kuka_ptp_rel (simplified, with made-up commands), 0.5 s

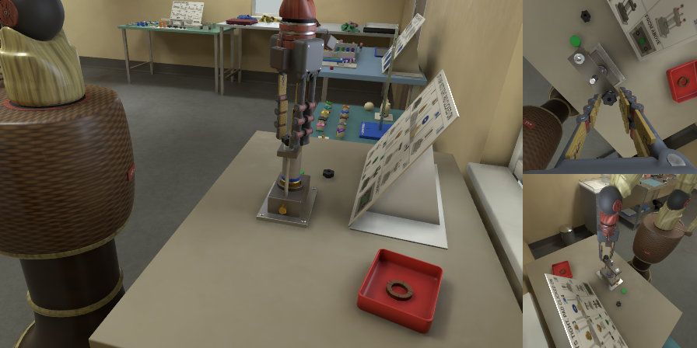R joints 19 15 31 87 0 46 122, 580 -186 993, 0 0 -100, 62 -78 0, 38. Torso joints 256. Base. Camera 495 -913 1263, 4 89 -44, 100 -3 3

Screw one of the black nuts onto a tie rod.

PTP_REL {A1 -0.04, A2 0.12, A3 0.04, A4 -0.10, A5 -0.28, A6 -0.15, A7 -63.97}
